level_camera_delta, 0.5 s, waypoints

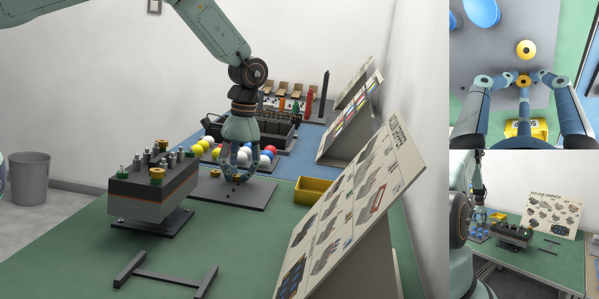R 66 378 1271, 0 100 0, 76 0 65, 20, tips 0 -19 146, 15 9 146, -15 9 146. Base. Camera 401, 3 24 97, 99 -10 0

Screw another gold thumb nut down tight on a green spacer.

R486448475501465500485t500511495i485491491m514492492
